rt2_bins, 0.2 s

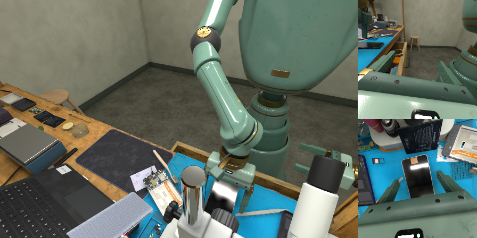R 609 -45 37, 35 0 -94, 4 -100 1, 97. L 361 132 39, -10 -99 -7, -98 11 -16, 110. Camera 859 -9 524, -65 -40 -64, -49 87 -5

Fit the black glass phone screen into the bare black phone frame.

0 122 129 152 129 120 129 21 128 128 128 128 128 128 0
